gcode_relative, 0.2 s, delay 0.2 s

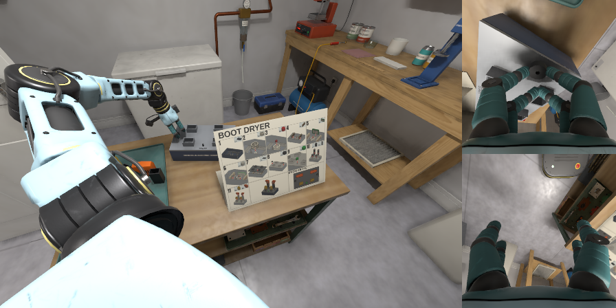R 382 -260 314, 0 0 -100, 0 100 0, 112, tips 19 -66 131, 19 66 131, -19 66 131, -19 -66 131. L 391 624 100, 25 -8 -97, 30 95 0, 21, tips 19 17 130, 19 -20 131, -19 -5 128, -19 5 129. Base. Head 42 48. Camera 111 53 603, 49 45 -74, 67 -74 0

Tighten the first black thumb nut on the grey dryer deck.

T2 G91 G1 X-1.2 Y-1.6 Z-0.1 A-0.1 B-0.1 C-8.4 S5.5
